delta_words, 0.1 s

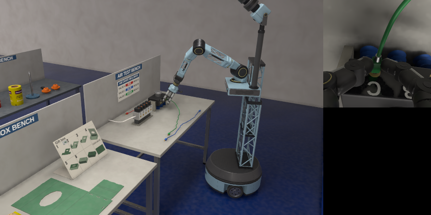R 97 1148 3126, -38 92 13, -32 0 -95, 9, tips 0 -17 174, 30 94 176, 0 15 177, -30 95 176. Base. Camera 1247, 1 37 93, 100 -2 0

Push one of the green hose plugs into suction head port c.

R left 10 down 1 away 5 tipaway 0 close 9t500526486i500500500m500456472r500500500 B500500500
